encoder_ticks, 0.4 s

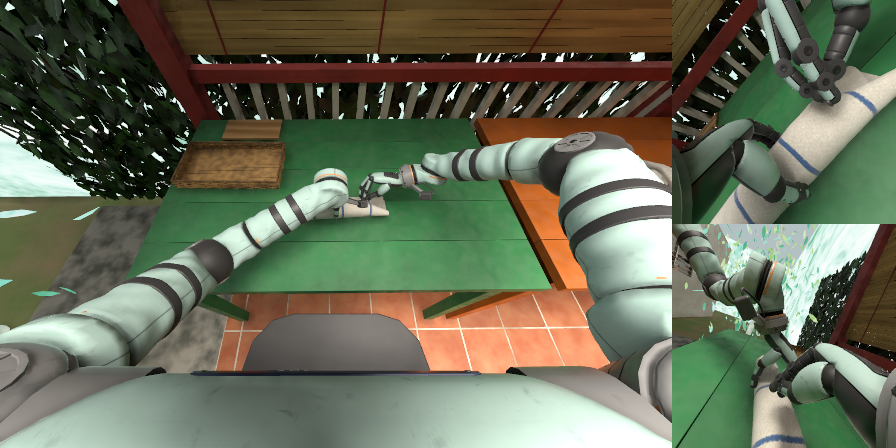R joints 81 41 -118 64 -137 -64 -85, 491 -82 89, -32 54 -78, 35 83 43, 0, tips 12 44 101, 18 37 104, 4 40 104. L joints 45 11 -48 83 42 -100 90, 502 0 33, -11 0 -99, -99 -2 11, 55, tips 13 -8 104, 18 -76 105, 3 -75 105. Torso joints 294. Base. Head 0 55. Camera 104 -1 607, 51 0 -86, 0 -100 0
2967,2514,710,2779,492,1322,1079,0,12,44,101,18,37,104,4,40,104,2564,2177,1501,2991,2530,908,3076,55,13,-8,104,18,-76,105,3,-75,105,294,0,0,2048,2048,2673

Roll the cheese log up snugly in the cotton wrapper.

2967,2514,710,2778,492,1321,1078,0,17,68,86,15,19,93,4,31,99,2633,2127,1583,2829,2732,823,2998,41,14,-23,103,18,-66,105,3,-70,105,294,0,0,2048,2047,2673
